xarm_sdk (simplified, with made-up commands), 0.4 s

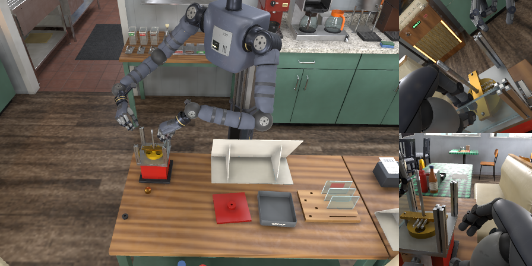R 561 -157 999, -18 65 -74, 79 54 28, 41, tips 15 19 124, 24 75 125, 6 75 125, -10 40 66, -21 39 60. L 511 51 1015, 10 -7 -99, -77 63 -12, 0, tips 15 -40 124, 24 -52 126, 7 -54 125, -10 -43 56, -22 -42 51. Base. Camera 1126 972 2000, -51 -56 -65, -75 66 1
right.set_servo_cartesian([560.9, -157.1, 998.9, 159.2, -37.4, 137.4])
right.set_gripper_position(362)
right.move_thumb(15.2, 18.9, 124.5)
right.move_index(24.0, 74.8, 125.3)
right.move_middle(6.1, 74.8, 125.3)
right.move_ring(-9.6, 40.0, 65.9)
right.move_little(-21.3, 38.7, 59.8)
left.set_servo_cartesian([510.7, 50.8, 1015.2, -173.1, 0.2, -129.2])
left.set_gripper_position(0)
left.move_thumb(15.0, -40.0, 123.8)
left.move_index(23.6, -52.0, 125.7)
left.move_middle(6.7, -53.6, 125.1)
left.move_ring(-10.3, -43.1, 56.2)
left.move_little(-21.8, -41.6, 50.7)
base.move(0.0, 0.0, 0.0)

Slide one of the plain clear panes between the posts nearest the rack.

right.set_servo_cartesian([560.8, -157.0, 998.9, 159.2, -37.4, 137.3])
right.set_gripper_position(363)
right.move_thumb(15.2, 18.5, 124.4)
right.move_index(24.0, 75.3, 125.3)
right.move_middle(6.1, 75.3, 125.3)
right.move_ring(-9.6, 39.9, 65.8)
right.move_little(-21.3, 38.6, 59.8)
left.set_servo_cartesian([510.7, 50.8, 1015.5, -173.1, 0.2, -129.2])
left.set_gripper_position(74)
left.move_thumb(14.8, -32.5, 123.7)
left.move_index(23.6, -60.1, 125.3)
left.move_middle(6.9, -60.8, 124.8)
left.move_ring(-10.3, -42.7, 57.1)
left.move_little(-21.4, -41.5, 50.6)
base.move(0.0, 0.1, 0.0)
